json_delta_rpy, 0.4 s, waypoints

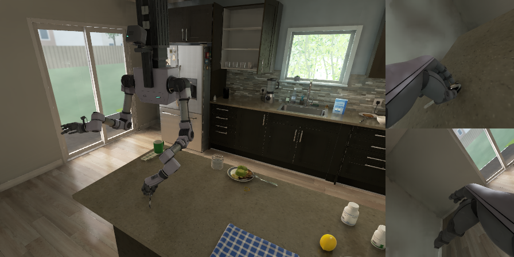R 498 -437 324, 78 -59 -20, -60 -80 0, 96, tips 15 -12 123, 26 105 124, 5 106 126, -16 106 122, -40 102 103. L 508 229 36, 16 -16 -97, -62 75 -23, 15, tips 15 -30 124, 22 -61 125, 5 -60 125, -12 -42 58, -28 -39 53. Base. Camera 1327 873 852, -85 -37 -37, -40 92 0

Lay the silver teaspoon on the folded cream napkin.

{"right": {"position": {"x": 0.0, "y": 0.0, "z": -0.1}, "thumb": {"thumb_x": 0.1, "thumb_y": 0.0, "thumb_z": 0.1}, "index": {"index_x": -0.2, "index_y": 0.1, "index_z": 0.7}, "middle": {"middle_x": 0.0, "middle_y": -0.7, "middle_z": -0.1}, "ring": {"ring_x": 0.2, "ring_y": -0.5, "ring_z": -0.1}, "little": {"little_x": 0.3, "little_y": 0.2, "little_z": 0.0}}, "left": {"position": {"x": 0.0, "y": 0.0, "z": 5.0}, "grip": 0.00, "thumb": {"thumb_x": 0.3, "thumb_y": -4.4, "thumb_z": -1.1}, "index": {"index_x": 0.2, "index_y": 1.2, "index_z": -1.2}, "middle": {"middle_x": 0.0, "middle_y": 2.3, "middle_z": -1.4}, "ring": {"ring_x": -0.1, "ring_y": 0.0, "ring_z": 0.1}, "little": {"little_x": -0.1, "little_y": 0.7, "little_z": 1.0}}}
